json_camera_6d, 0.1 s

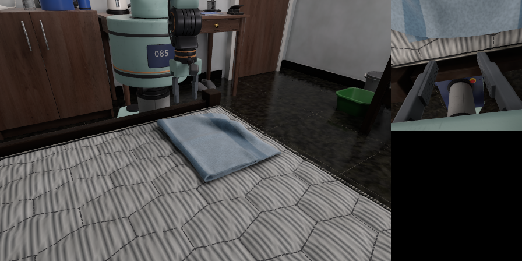R -33 -101 777, -1 87 50, -86 25 -45, 56. Camera 914, 2 -87 -50
{"arm": {"position": [-0.033, -0.101, 0.777], "rotation": [0.516, 0.432, -0.739, -0.856, 0.248, -0.453], "gripper": 0.056}}

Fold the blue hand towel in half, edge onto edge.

{"arm": {"position": [-0.026, -0.100, 0.778], "rotation": [0.560, 0.419, -0.714, -0.828, 0.271, -0.491], "gripper": 0.053}}
